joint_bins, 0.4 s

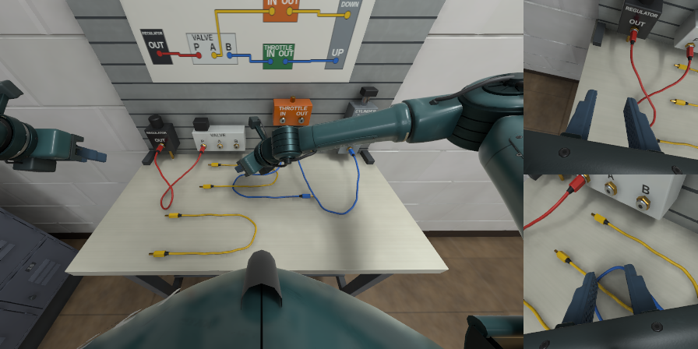R joints 100 21 -113 102 -123 35 -125, 518 55 93, 47 52 -71, 74 -67 1, 34. L joints 74 96 -61 129 76 -67 37, 425 395 201, 63 2 -78, 1 -100 -1, 34. Torso joints 375. Base. Head 0 45. Camera 111 0 456, 71 0 -70, 0 -100 0

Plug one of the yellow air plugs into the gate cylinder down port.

129 94 120 95 193 94 48 78 128 128 128 128 128 128 128 79 128 128 128 128 128 128
